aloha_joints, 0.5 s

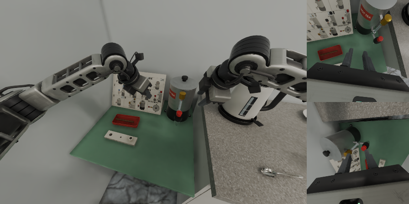R joints 85 47 -71 120 -110 92 159, 463 -155 333, 46 7 -88, -89 3 -46, 41. L joints 74 36 -62 111 -114 85 33, 490 73 319, 43 -30 -85, -57 -82 0, 29. Torso joints 459. Base. Head 5 40. Camera 125 7 582, 76 7 -64, 9 -100 0
[1.285, 0.629, -1.077, 1.945, -1.996, 1.488, 0.581, 0.27, 1.482, 0.829, -1.234, 2.094, -1.919, 1.602, 2.783, 0.37, 0.459, 0.000, 0.000, 0.000, 0.087, 0.696]

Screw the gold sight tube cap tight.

done
